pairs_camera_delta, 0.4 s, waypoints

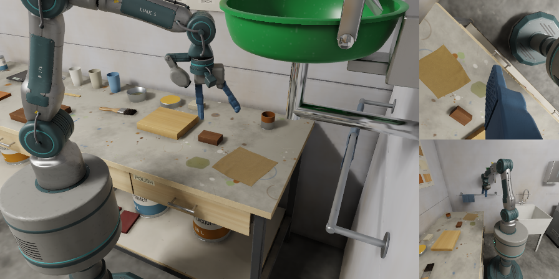R -17 -77 960, 2 85 53, -100 3 -1, 90. Camera 1668, -2 -84 -53

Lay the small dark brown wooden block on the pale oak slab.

position x=+11 y=+11 z=+151 rotation rx=-0.3 ry=-20.8 rz=-13.3
